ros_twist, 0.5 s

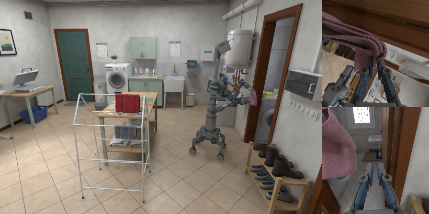R 514 -93 968, 94 35 0, 35 -94 0, 10. L 532 61 1095, 75 -49 -45, 48 -6 88, 9. Base. Camera 333 -2791 1711, -38 87 -32, 92 40 0

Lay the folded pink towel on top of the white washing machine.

right_twist: {linear: {x: 0.000, y: 0.001, z: 0.000}, angular: {x: 0.00, y: 0.00, z: 0.00}}
right_gripper: {position: 0.010}
left_twist: {linear: {x: 0.000, y: 0.001, z: 0.000}, angular: {x: 0.00, y: 0.00, z: 0.00}}
left_gripper: {position: 0.005}
cmd_vel: {linear: {x: 0.128, y: 0.012}, angular: {z: 0.394}}
